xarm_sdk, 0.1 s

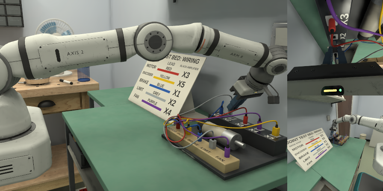R 787 -85 109, -2 60 -80, -100 -4 0, 13. Base. Camera 124 -710 372, 43 87 -26, 90 -44 1
arm.set_servo_cartesian([786.9, -84.7, 108.8, 179.9, 36.8, -87.9])
arm.set_gripper_position(101)
base.move(0.0, 0.0, 0.0)

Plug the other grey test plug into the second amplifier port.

arm.set_servo_cartesian([788.0, -87.4, 108.4, 180.0, 36.9, -87.9])
arm.set_gripper_position(0)
base.move(0.1, 0.0, 0.0)
